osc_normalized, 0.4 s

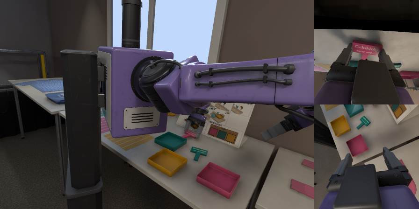R 471 -279 246, -11 63 -77, 99 17 0, 94. L 493 182 20, -33 -9 -94, 27 -96 0, 79. Base. Camera -112 -601 473, 40 87 -29, 92 -40 8

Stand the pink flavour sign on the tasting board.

[0.000, 0.000, 0.000, 0.000, 0.000, 0.000, -1.00, -0.069, 0.117, 0.359, 0.029, -0.076, 0.007, -0.47, 0.000, 0.000, 0.000]
